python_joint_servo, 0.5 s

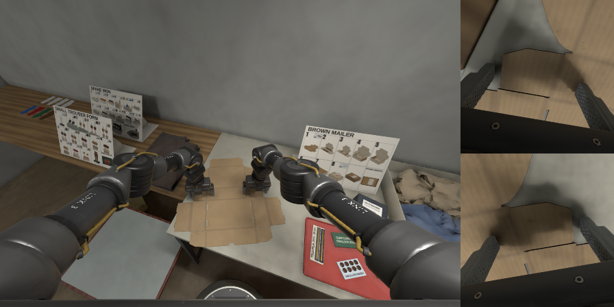R joints 60 -6 -98 13 -60 -1 107, 586 -129 816, 0 3 -100, 7 -100 -3, 105. L joints 63 5 -106 41 -57 -3 133, 567 146 817, 0 -4 -100, 7 -100 4, 105. Torso joints 925. Base. Head 0 48. Camera 129 0 1619, 67 0 -74, 0 -100 0
right.servo_j([1.046, -0.113, -1.707, 0.227, -1.040, -0.022, 1.862])
right.gripper.move(0.105)
left.servo_j([1.096, 0.095, -1.850, 0.723, -0.987, -0.058, 2.314])
left.gripper.move(0.105)
torso.move(0.925)
base.move(0.000, 0.000, 0.000)
head.move(0.000, 0.837)

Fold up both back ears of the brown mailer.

right.servo_j([1.062, -0.183, -2.147, 0.235, -0.933, 0.305, 2.162])
left.servo_j([1.090, 0.038, -1.889, 0.650, -0.970, -0.019, 2.321])
